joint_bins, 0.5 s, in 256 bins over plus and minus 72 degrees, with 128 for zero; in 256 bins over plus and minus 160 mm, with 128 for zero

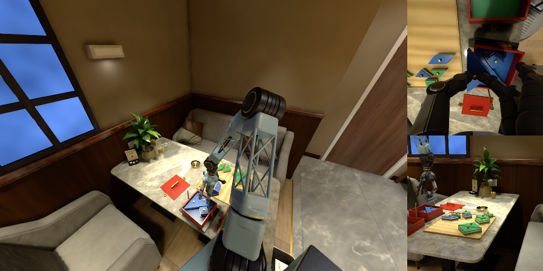R joints 60 42 32 129 -59 24 -88, 474 -261 212, 1 -1 -100, -35 94 -1, 8, tips 0 -17 175, 30 95 176, 0 14 177, -30 95 176. Torso joints 660. Base. Camera 11 150 1082, 67 -50 -55, -60 -80 0

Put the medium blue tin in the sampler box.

119 119 137 149 108 125 112 0 128 128 128 128 128 128 128 128 128 128 128 128 128 128 128 128
